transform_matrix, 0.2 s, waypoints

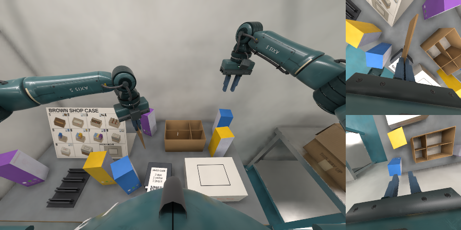R 588 -257 384, -1 0 -100, -1 100 0, 26. L 436 146 291, -1 1 -100, 52 -85 -2, 2. Base. Head 0 42. Camera 113 0 647, 74 0 -67, 0 -100 0
right matrix: -1.000 -0.007 -0.006 0.588 -0.007 1.000 0.004 -0.257 0.006 0.004 -1.000 0.384; gripper: 0.026
left matrix: 0.855 0.518 -0.008 0.436 0.518 -0.855 0.014 0.146 0.000 -0.016 -1.000 0.291; gripper: 0.002
base: 0.000 0.000 0.000
head: 0.000 0.731

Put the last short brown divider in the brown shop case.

right matrix: -1.000 -0.006 -0.008 0.588 -0.007 1.000 0.006 -0.257 0.007 0.006 -1.000 0.384
left matrix: 0.919 0.394 0.003 0.464 0.394 -0.919 0.006 0.100 0.005 -0.004 -1.000 0.280; gripper: 0.000
head: 0.002 0.731
